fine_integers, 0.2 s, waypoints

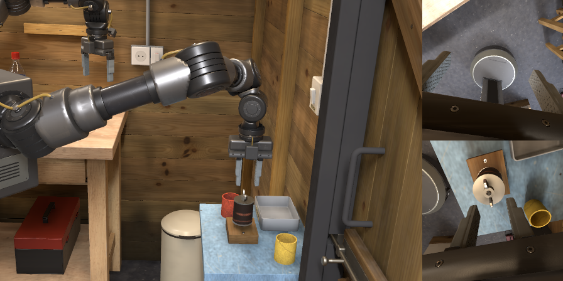R 547 -501 168, 0 0 -100, 65 -76 0, 38. L 595 154 333, 0 0 -100, 0 -100 0, 110. Camera -540 -1202 730, 75 57 -33, 62 -78 5
54679,-50081,16813,29468,10848,-21,3806,59486,15358,33348,31416,0,8,11000

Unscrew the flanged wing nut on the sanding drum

55093,-49278,14087,29478,10836,24,4806,59529,15359,33320,31414,1,-1,11000
